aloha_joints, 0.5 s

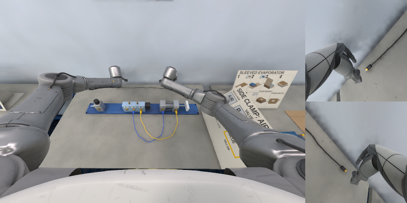R joints 54 21 -61 58 14 -71 49, 804 -191 77, -2 -42 -91, 100 -1 -2, 14, tips 16 29 122, 18 72 124, 6 47 80, -11 43 71. L joints 66 40 -94 64 35 -52 62, 817 327 77, 0 43 -91, -100 2 1, 14, tips 16 -29 122, 18 -72 123, 7 -47 80, -11 -44 71. Torso joints 843. Base. Head 0 53. Camera 132 1 713, 59 0 -80, 0 -100 0
[1.143, 0.693, -1.642, 1.122, 0.608, -0.903, 1.087, 0.14, 0.016, -0.029, 0.122, 0.018, -0.072, 0.123, 0.007, -0.047, 0.080, -0.011, -0.044, 0.071, 0.941, 0.358, -1.061, 1.021, 0.248, -1.237, 0.853, 0.13, 0.016, 0.029, 0.122, 0.018, 0.072, 0.124, 0.006, 0.047, 0.080, -0.011, 0.043, 0.071, 0.843, 0.000, 0.000, 0.000, 0.000, 0.929]

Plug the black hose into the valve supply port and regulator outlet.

[1.120, 0.653, -1.642, 1.043, 0.593, -0.869, 1.097, 0.14, 0.017, -0.030, 0.122, 0.017, -0.072, 0.123, 0.007, -0.047, 0.080, -0.011, -0.044, 0.071, 0.942, 0.323, -1.074, 0.933, 0.226, -1.186, 0.883, 0.14, 0.016, 0.028, 0.122, 0.018, 0.072, 0.124, 0.006, 0.047, 0.080, -0.011, 0.043, 0.071, 0.843, 0.000, 0.000, 0.000, 0.000, 0.929]
